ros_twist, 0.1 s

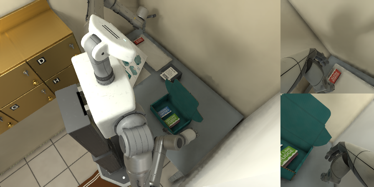R 385 -227 950, 14 1 -99, 99 8 14, 47, tips 13 19 134, 24 83 135, 6 83 135, -11 83 131. L 513 660 987, 3 -11 -99, -17 -98 10, 65, tips 12 -10 134, 25 -92 136, 7 -91 135, -11 -92 131. Base. Camera 12 -419 2146, 18 43 -89, 91 -42 -2

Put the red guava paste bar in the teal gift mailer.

right_twist: {linear: {x: 0.000, y: 0.000, z: 0.000}, angular: {x: 0.00, y: 0.00, z: 0.00}}
right_gripper: {position: 0.047}
right_thumb: {thumb_x: 0.000, thumb_y: 0.000, thumb_z: 0.000}
right_index: {index_x: 0.000, index_y: 0.000, index_z: 0.000}
right_middle: {middle_x: 0.000, middle_y: 0.000, middle_z: 0.000}
right_ring: {ring_x: 0.000, ring_y: 0.000, ring_z: 0.000}
left_twist: {linear: {x: -0.026, y: 0.069, z: -0.138}, angular: {x: 0.21, y: 0.07, z: 0.73}}
left_gripper: {position: 0.065}
left_thumb: {thumb_x: 0.000, thumb_y: 0.000, thumb_z: 0.000}
left_index: {index_x: 0.000, index_y: 0.000, index_z: 0.000}
left_middle: {middle_x: 0.000, middle_y: 0.000, middle_z: 0.000}
left_ring: {ring_x: 0.000, ring_y: 0.000, ring_z: 0.000}
cmd_vel: {linear: {x: 0.000, y: 0.000}, angular: {z: 0.00}}
